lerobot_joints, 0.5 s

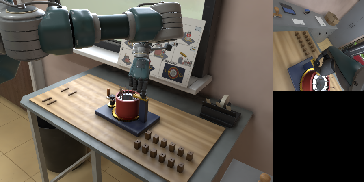R joints 93 43 -116 84 -75 102 17, 475 -266 162, 0 0 -100, -93 -37 0, 9, tips 12 31 125, 18 64 125, 6 45 69, -10 41 62, -22 41 56. Torso joints 811. Base. Camera -298 -619 636, 79 39 -48, 46 -89 4
{"j1.pos": 92.7, "j2.pos": 42.6, "j3.pos": -115.7, "j4.pos": 83.6, "j5.pos": -74.5, "j6.pos": 101.9, "j7.pos": 16.7, "grip.pos": 9, "thumb_x.pos": 12.1, "thumb_y.pos": 30.7, "thumb_z.pos": 124.6, "index_x.pos": 17.6, "index_y.pos": 64.2, "index_z.pos": 125.0, "middle_x.pos": 6.3, "middle_y.pos": 45.3, "middle_z.pos": 69.3, "ring_x.pos": -9.8, "ring_y.pos": 41.0, "ring_z.pos": 61.9, "little_x.pos": -22.0, "little_y.pos": 41.0, "little_z.pos": 55.9, "t1.pos": 811.4, "forward.pos": 0.0, "left.pos": 0.0, "turn_left.pos": 0.0}

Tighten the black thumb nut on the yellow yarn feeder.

{"j1.pos": 92.7, "j2.pos": 42.7, "j3.pos": -115.6, "j4.pos": 83.6, "j5.pos": -74.5, "j6.pos": 101.8, "j7.pos": 16.6, "grip.pos": 16, "thumb_x.pos": 12.8, "thumb_y.pos": 27.2, "thumb_z.pos": 124.3, "index_x.pos": 17.9, "index_y.pos": 70.0, "index_z.pos": 125.0, "middle_x.pos": 6.3, "middle_y.pos": 45.3, "middle_z.pos": 68.9, "ring_x.pos": -9.8, "ring_y.pos": 41.0, "ring_z.pos": 61.5, "little_x.pos": -21.7, "little_y.pos": 41.0, "little_z.pos": 55.5, "t1.pos": 811.4, "forward.pos": 0.0, "left.pos": 0.0, "turn_left.pos": 0.0}
